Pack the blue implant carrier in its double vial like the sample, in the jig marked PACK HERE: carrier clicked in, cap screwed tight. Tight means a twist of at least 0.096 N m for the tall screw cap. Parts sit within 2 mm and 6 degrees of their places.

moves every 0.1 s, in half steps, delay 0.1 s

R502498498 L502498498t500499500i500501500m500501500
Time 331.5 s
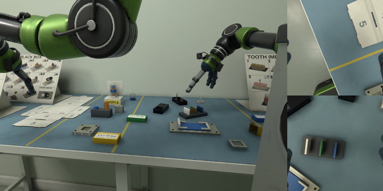C515 R563543435480591536583496556126t500425646i512574647m488574647e613496342 L394538379472593522556497583126t500575645i512426647m488426647e484496335

R503496492 L510498501t500491500i500509500m500509500
R506494487502500500500 L521498507500504500500t500488500i500512500m500512500
R510486471506500503500 L544496516500508500500t500489500i500511500m500511500
R514478455510500503500 L571494528502512502500t500489500i500511500m500511500
R519466436514500504500 L598494537502516502500t500489500i500511500m500511500
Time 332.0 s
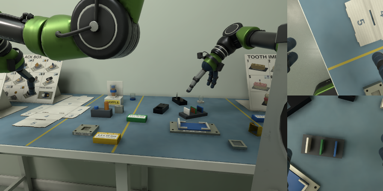C515 R564543434479591536583496556126t500425646i512574647m488574647e614497340 L396538380473594523557497582109t500564646i512438647m488438647e485496335

R523456418516500504500 L621494547502520500500t500489500i500511500m500511500
R527446407518500504500 L632492552502524500500t500489500i500511500m500511500
R527438401518500504500 L638492557502524500500t500489500i500511500m500511500
R525438406516500504500 L638492557502524500500t500489500i500511500m500511500
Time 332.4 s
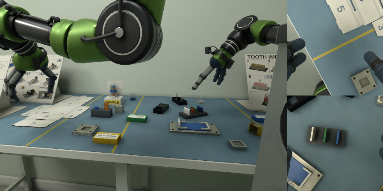C515 R567536423477587543583494556126t500425646i512574647m488574647e618499326 L413537388474593526565497576083t500551646i512450647m488450647e497499334

R523440416514500504500 L640494557502524500500t500489500i500511500m500511500
R519450432512500504500 L640494557502524500500t500489500i500511500m500511500
R515462450510500503500 L640494557502526500500t500491498i500507499m500507499
R510476467 L640492557502526500500t500497500i500503500m500503500
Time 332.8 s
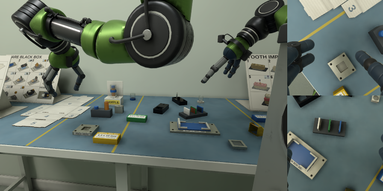C515 R571527410476583550583491555126t500425646i512574647m488574647e622499310 L434536398477593529574497567057t500537646i512463647m488463647e509499330

R504486482 L640492557502526500500t500492498i500506499m500506499
L640492557504524501500t500484496i500513497m500513497
L637494559504524501500t500501500i500501500m500501500
L637494559504524501500
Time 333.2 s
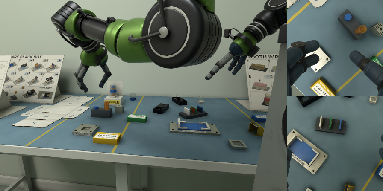C515 R572524406475581553583490555126t500425646i512574647m488574647e624498306 L456535408481593533583497556038t500527644i512472646m488472646e517499324

L640494557502524500500
L640492557502526500500t500504501
L640494557502526500500
L639494559502526498500i500499500m500499500
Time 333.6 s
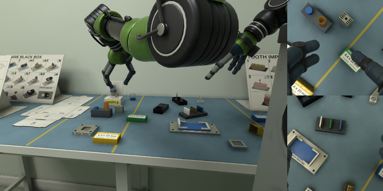C515 R572524406475581552583490555126t500425646i512574647m488574647e624498306 L478535417484592535589498545046t500533645i512469646m488469646e517498318

L639494559502524498500
L639494559504524499500
L639492559504524501500
L639492559502526500500
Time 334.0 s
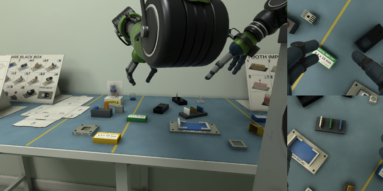C515 R572524406475581552583490555126t500425646i512574647m488574647e624499306 L503534428489592538595498531048t500533645i512468646m488468646e512499320

L639492559502526500500
L639494559502526500500
L639492561502524498500
L639492561502524498500
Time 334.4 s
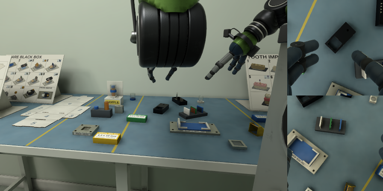C515 R572524406475581552583490555126t500425646i512574647m488574647e624499306 L522533437493591540598499520048t500533645i512468646m488468646e510499327

L639492559502524498500
L639492559502526500500
L639492559502526500500
L639492561502524500500
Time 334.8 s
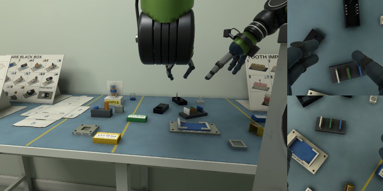C515 R572524406475581552583490555126t500425646i512574647m488574647e624498306 L546532448499591541600499505048t500533645i512468646m488468646e513498343

L639492559502524500500
L632492556502524500500
L622492551502522500500
L601492542502518500500
